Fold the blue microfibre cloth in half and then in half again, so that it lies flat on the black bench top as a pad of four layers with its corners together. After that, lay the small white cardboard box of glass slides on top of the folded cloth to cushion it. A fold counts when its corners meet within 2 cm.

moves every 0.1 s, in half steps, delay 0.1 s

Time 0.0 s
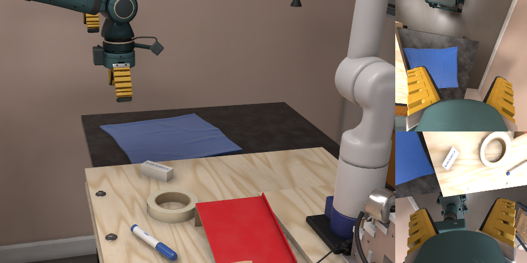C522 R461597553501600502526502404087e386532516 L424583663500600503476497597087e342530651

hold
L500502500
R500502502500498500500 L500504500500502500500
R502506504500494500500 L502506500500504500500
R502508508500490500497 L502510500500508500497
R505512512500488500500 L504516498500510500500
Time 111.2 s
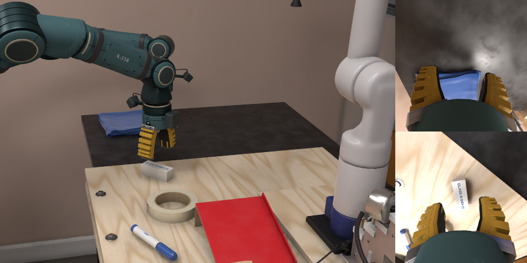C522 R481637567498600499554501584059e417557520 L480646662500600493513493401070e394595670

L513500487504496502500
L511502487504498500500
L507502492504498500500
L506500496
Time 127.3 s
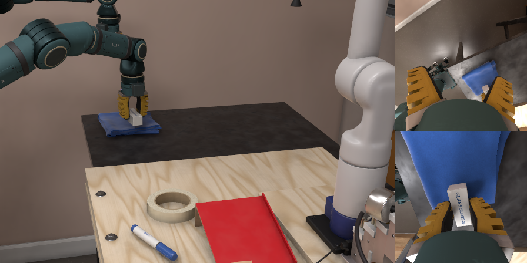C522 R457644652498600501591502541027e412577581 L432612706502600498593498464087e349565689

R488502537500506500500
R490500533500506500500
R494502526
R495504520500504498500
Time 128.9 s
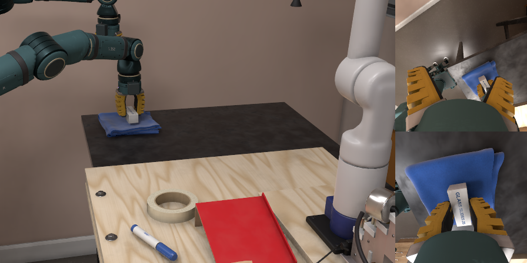C522 R454647662498600501594501535027e408586591 L432612706502600498593498464087e349565689

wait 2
R500502500
R500504500
R500504500
R500502500
R500502500
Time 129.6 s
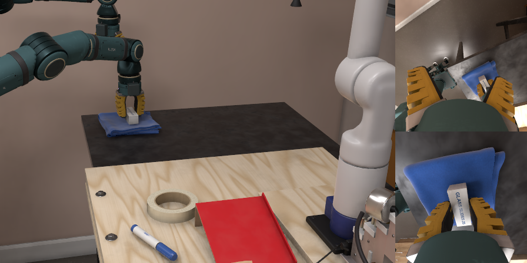C522 R454648662498600501594501535027e409587591 L432612706502600498593498464087e349565689

R500504500
R500504500
R500504500
hold
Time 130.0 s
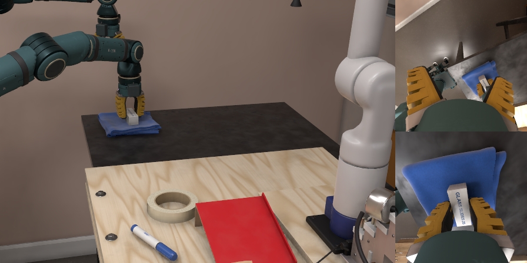C522 R454649662498600501594501535027e409587591 L432612706502600498593498464087e349565689

R500504500
hold
R500504500
R500504500
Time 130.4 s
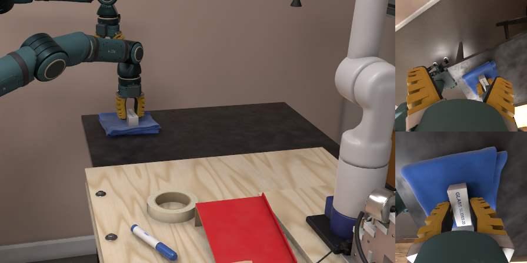C522 R454649662498600501594501535027e409587591 L432612706502600498593498464087e349565689

R500498500
hold
hold
hold
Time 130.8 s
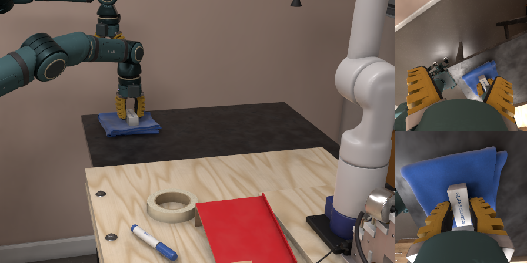C522 R454649662498600501594501535027e409587591 L432612706502600498593498464087e349565689

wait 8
R498502500
R498504500
R500504500
R500504500
R500506500
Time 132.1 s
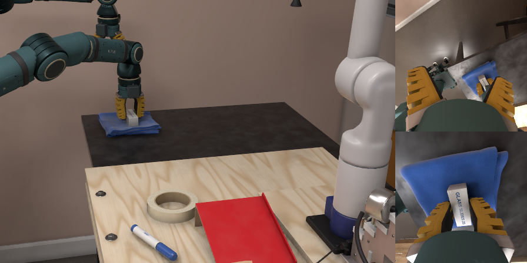C522 R454650662498600501594501535027e409587591 L432612706502600498593498464087e349565689

hold
R500504500
hold
hold
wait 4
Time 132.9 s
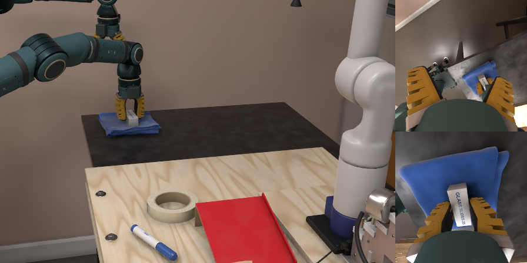C522 R454650662498600501594501535027e409587591 L432612706502600498593498464087e349565689

hold
hold
R500500500
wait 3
R500502500500500500514
R500502500500500500509
hold
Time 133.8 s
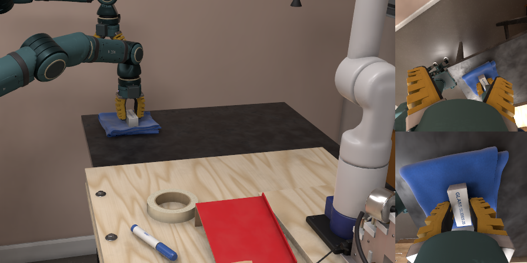C522 R454650662498600501594501535027e409587591 L432612706502600498593498464087e349565689

hold
hold
hold
R500500500500500500512
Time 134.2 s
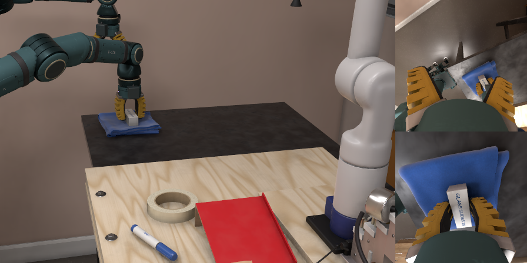C522 R454650662498600501594501535032e409587591 L432612706502600498593498464087e349565689

hold
R500500500500500500521
R500500498
R500498498
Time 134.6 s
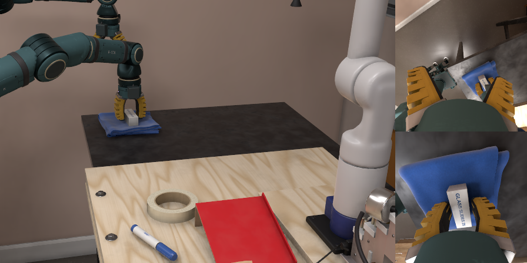C522 R454650662498600501594501535054e409587591 L432612706502600498593498464087e349565689

R500496500
R500494500
R500490500
R500484500
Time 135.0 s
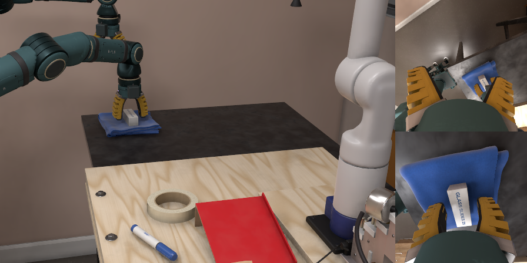C522 R454649662498600501594501535055e409587591 L432612706502600498593498464087e349565689

R500476500
R500472498
R500468496
R502466494
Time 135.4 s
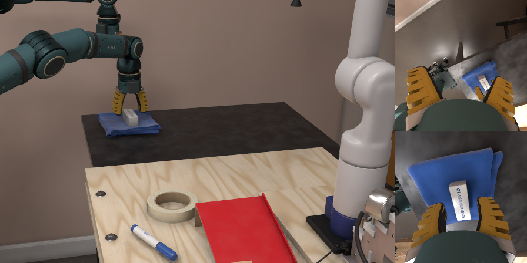C522 R454644661498600501594501535055e408584590 L432612706502600498593498464087e349565689

R503464490
R503462486
R503466480
R504468476500502500505
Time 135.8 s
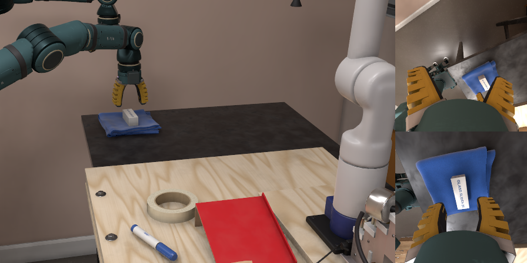C522 R454636659498600501594501535055e408579587 L432612706502600498593498464087e349565689

R508470471500506500500
R510472465500508500507
R511476459500508500500
R513478455500508500503
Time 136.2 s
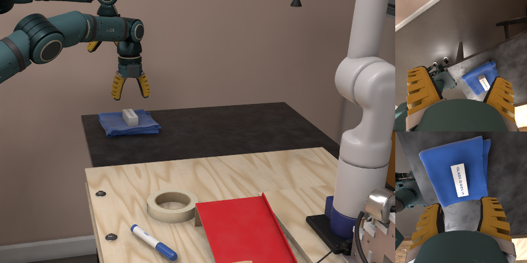C522 R456630652499600501595501531063e409571580 L432612706502600498593498464087e349565689

R515480453500508502500
R519482449498508502503
R521484445498510500500
R520484443500510500503
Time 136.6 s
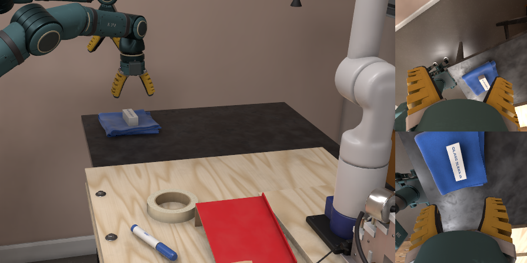C522 R460626641498600501597502525071e411564571 L432612706502600498593498464087e349565689

R520484441500508500500
R522484438500508500504
R524488436500508500500
R526492438500508500504
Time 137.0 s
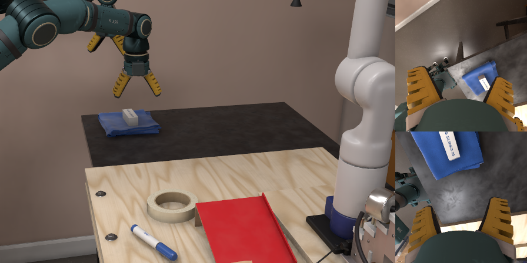C522 R464622629499600501598501519079e412558561 L432612706502600498593498464087e349565689

R524494442500508500500
R523492448500508500503
R519494457498506502500
R516496463498506502500
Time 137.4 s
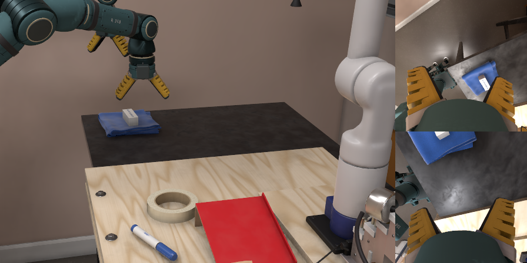C522 R469621616499600502599501513087e413556554 L432612706502600498593498464087e349565689

R510500471500506500500
R508500475
R507500484500502500500
R503500492
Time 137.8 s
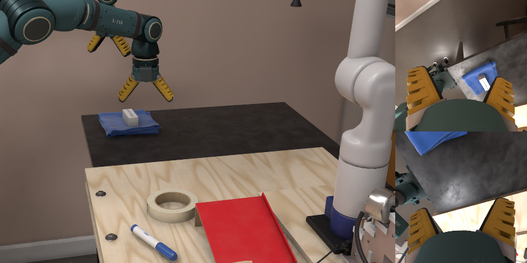C522 R471621610498600501600501510087e413555551 L432612706502600498593498464087e349565689

R502500496
hold
hold
hold
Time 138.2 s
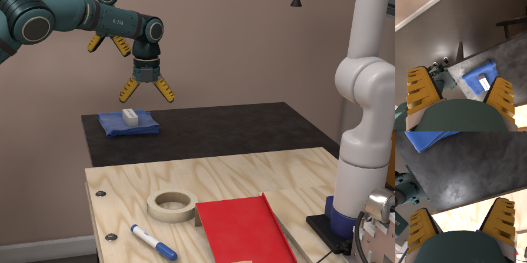C522 R472621609498600501600502509087e413554550 L432612706502600498593498464087e349565689

hold
hold
hold
hold
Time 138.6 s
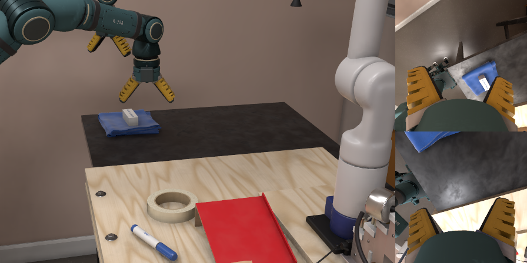C522 R472621609498600501600502509087e413554550 L432612706502600498593498464087e349565689

hold
hold
hold
hold
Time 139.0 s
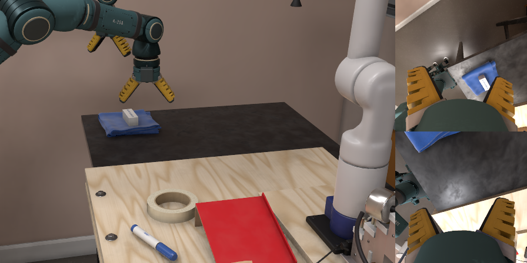C522 R472621609498600501600502509087e413554550 L432612706502600498593498464087e349565689

done
